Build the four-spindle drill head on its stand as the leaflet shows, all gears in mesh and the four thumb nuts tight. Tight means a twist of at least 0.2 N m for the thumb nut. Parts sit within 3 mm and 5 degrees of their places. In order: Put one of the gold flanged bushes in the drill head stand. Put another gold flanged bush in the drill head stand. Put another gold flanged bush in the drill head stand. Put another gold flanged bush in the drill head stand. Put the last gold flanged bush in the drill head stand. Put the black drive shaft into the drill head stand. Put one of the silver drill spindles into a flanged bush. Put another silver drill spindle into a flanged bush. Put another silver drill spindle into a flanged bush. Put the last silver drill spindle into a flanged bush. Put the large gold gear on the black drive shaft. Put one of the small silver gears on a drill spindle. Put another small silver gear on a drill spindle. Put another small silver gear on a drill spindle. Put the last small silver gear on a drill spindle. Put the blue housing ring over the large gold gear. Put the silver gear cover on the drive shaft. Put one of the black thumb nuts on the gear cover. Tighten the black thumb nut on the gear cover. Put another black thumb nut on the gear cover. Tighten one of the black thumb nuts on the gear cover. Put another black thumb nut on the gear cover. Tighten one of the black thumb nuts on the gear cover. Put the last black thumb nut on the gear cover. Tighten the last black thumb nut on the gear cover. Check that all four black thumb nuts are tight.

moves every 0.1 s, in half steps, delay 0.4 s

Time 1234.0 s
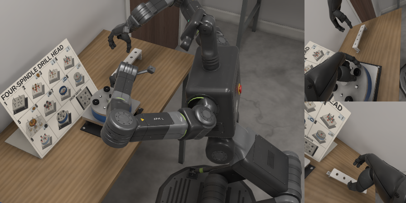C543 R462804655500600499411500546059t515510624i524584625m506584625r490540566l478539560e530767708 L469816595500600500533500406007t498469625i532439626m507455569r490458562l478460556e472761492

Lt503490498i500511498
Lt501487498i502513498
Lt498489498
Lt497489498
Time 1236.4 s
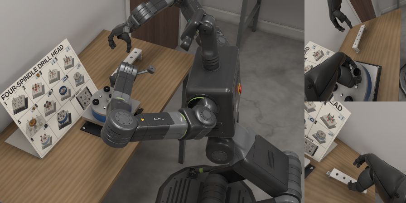C543 R462804655500600499411500546059t515510624i524584625m506584625r490540566l478539560e530767708 L469816595499600500533500406016t516475624i515433625m507455569r490458562l478460556e472761492

Lt496488498i504511497
Lt495487498i505512497
Lt495486498i505512497
Lt496485498i504513497
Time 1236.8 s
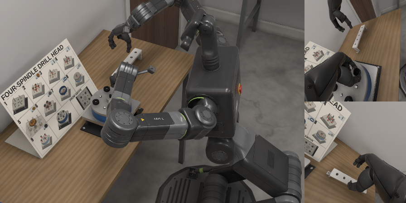C543 R462804655499600499411500546059t515510624i524584625m506584625r490540566l478539560e530767708 L469816595499600500533501406012t515473625i516436626m507455569r490458562l478460556e472761492

Lt498485498i502513497
Lt500485498i500512497
Lt497496500i503502500
Lt496499500i504499500
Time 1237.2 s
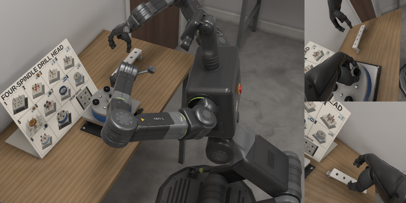C543 R462804655499600499411500546059t515510624i524584625m506584625r490540566l478539560e530767708 L469816595499600500533500406009t507471625i523438626m507455569r490458562l478460556e472761493

Lt496501500i505498500
Lt499503499i501496499
Lt506507500i494493500
Lt514509500i487492500
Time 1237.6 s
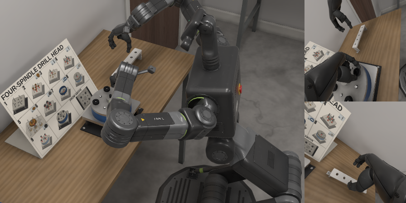C543 R462804655500600499411500546059t515510624i524584625m506584625r490540566l478539560e530767708 L469816594499600500533500406004t501467625i529441626m507455569r490458562l478460556e472761492

Lt516507499i484494500
Lt512502499i490499500
Lt506495499i496506499
Lt502489498i501511498
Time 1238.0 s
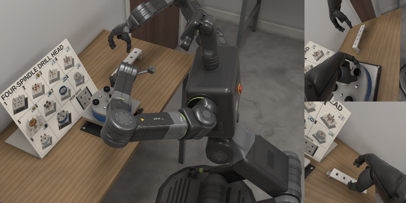C543 R462804655500600499411500546059t515510624i524584625m506584625r490540566l478539560e530767708 L469816595499600500533500406014t505473625i525434626m507455569r490458562l478460556e472761493

Lt500487498i501512498
Lt497489498i501511498
Lt497489498i502511497
Lt496489498i504511497
